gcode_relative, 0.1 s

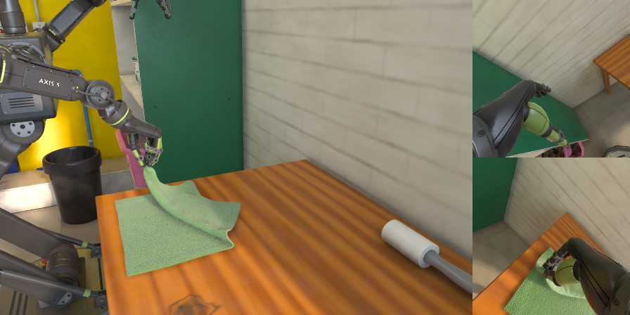R 313 -420 105, 1 0 -100, 98 21 1, 0, tips 15 35 125, 23 49 125, 6 50 126, -10 43 57, -22 41 52. L 424 -41 462, 0 0 -100, -100 0 0, 96, tips 15 12 123, 21 -106 124, 4 -106 125, -13 -107 122, -28 -104 102. Camera 192 -1369 469, 34 87 -36, 93 -37 -2

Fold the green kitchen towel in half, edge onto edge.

T1 G91 G1 X-12.0 Y0.4 Z-11.3
